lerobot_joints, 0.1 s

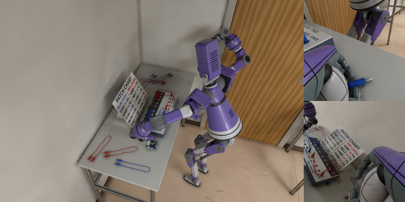R joints 118 106 -50 106 139 -90 -34, 291 -377 419, 16 21 -96, 58 77 27, 10, tips 17 29 106, 18 65 108, 6 43 74, -10 40 66. L joints -49 113 20 79 142 -78 -115, 258 440 -2, -45 12 -89, 26 97 0, 11, tips 17 -29 106, 17 -66 108, 6 -43 74, -10 -40 66. Torso joints 444. Base. Camera -306 1232 1466, 42 -57 -70, -81 -59 -1
{"right_j1.pos": 117.8, "right_j2.pos": 105.7, "right_j3.pos": -50.0, "right_j4.pos": 106.3, "right_j5.pos": 139.2, "right_j6.pos": -89.9, "right_j7.pos": -33.6, "right_grip.pos": 11, "right_thumb_x.pos": 17.5, "right_thumb_y.pos": 29.1, "right_thumb_z.pos": 106.0, "right_index_x.pos": 17.7, "right_index_y.pos": 65.2, "right_index_z.pos": 108.1, "right_middle_x.pos": 5.9, "right_middle_y.pos": 43.2, "right_middle_z.pos": 74.2, "right_ring_x.pos": -9.8, "right_ring_y.pos": 40.3, "right_ring_z.pos": 65.9, "left_j1.pos": -49.4, "left_j2.pos": 113.4, "left_j3.pos": 20.3, "left_j4.pos": 78.9, "left_j5.pos": 142.4, "left_j6.pos": -78.0, "left_j7.pos": -114.8, "left_grip.pos": 11, "left_thumb_x.pos": 17.1, "left_thumb_y.pos": -28.7, "left_thumb_z.pos": 106.0, "left_index_x.pos": 17.3, "left_index_y.pos": -65.6, "left_index_z.pos": 108.1, "left_middle_x.pos": 5.9, "left_middle_y.pos": -43.5, "left_middle_z.pos": 73.9, "left_ring_x.pos": -10.1, "left_ring_y.pos": -40.2, "left_ring_z.pos": 66.1, "t1.pos": 444.2, "forward.pos": 0.0, "left.pos": 0.0, "turn_left.pos": 0.0}

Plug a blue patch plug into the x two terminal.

{"right_j1.pos": 117.8, "right_j2.pos": 105.7, "right_j3.pos": -50.0, "right_j4.pos": 106.3, "right_j5.pos": 139.2, "right_j6.pos": -89.9, "right_j7.pos": -33.6, "right_grip.pos": 11, "right_thumb_x.pos": 17.5, "right_thumb_y.pos": 29.0, "right_thumb_z.pos": 106.0, "right_index_x.pos": 17.4, "right_index_y.pos": 65.8, "right_index_z.pos": 107.9, "right_middle_x.pos": 5.8, "right_middle_y.pos": 43.5, "right_middle_z.pos": 73.7, "right_ring_x.pos": -9.9, "right_ring_y.pos": 40.6, "right_ring_z.pos": 65.2, "left_j1.pos": -49.4, "left_j2.pos": 113.4, "left_j3.pos": 20.3, "left_j4.pos": 78.9, "left_j5.pos": 142.4, "left_j6.pos": -78.0, "left_j7.pos": -114.8, "left_grip.pos": 8, "left_thumb_x.pos": 17.6, "left_thumb_y.pos": -31.8, "left_thumb_z.pos": 106.5, "left_index_x.pos": 17.8, "left_index_y.pos": -62.1, "left_index_z.pos": 107.6, "left_middle_x.pos": 5.9, "left_middle_y.pos": -43.7, "left_middle_z.pos": 74.2, "left_ring_x.pos": -10.1, "left_ring_y.pos": -40.2, "left_ring_z.pos": 65.5, "t1.pos": 444.2, "forward.pos": 0.1, "left.pos": -0.1, "turn_left.pos": 0.0}
